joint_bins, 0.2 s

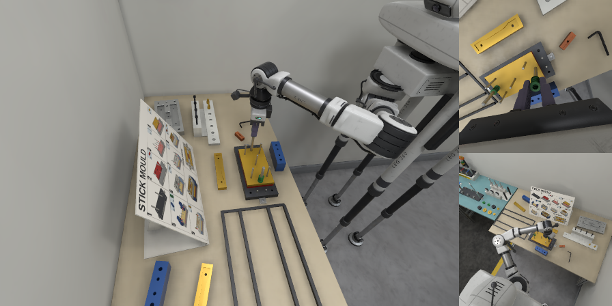R joints -57 107 82 109 71 92 -37, 696 1 1008, 0 0 -100, -27 -96 0, 19. Torso joints 614. Base. Camera 924 589 1564, -15 -65 -74, -98 17 5

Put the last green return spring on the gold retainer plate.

128 127 131 129 130 126 127 0 128 128 128 128
